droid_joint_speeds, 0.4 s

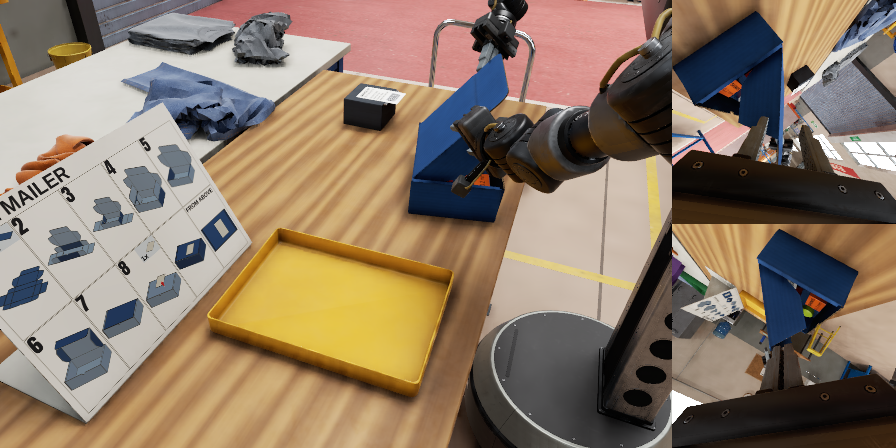R joints 59 53 -90 119 -22 7 5, 409 -93 207, 3 89 -46, -68 -32 -66, 3. L joints 52 78 -108 128 12 4 -7, 376 247 201, 47 -79 -39, 66 2 75, 44. Torso joints 875. Base. Camera 257 1105 635, 32 -73 -60, -92 -40 0

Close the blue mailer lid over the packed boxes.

[0.49, -0.22, -0.17, -0.05, -0.70, 0.37, -0.19, 1.00, 0.37, -0.20, 0.15, -0.48, -0.57, 0.51, -0.55, 0.00, 0.001, 0.000, 0.000, 0.000]
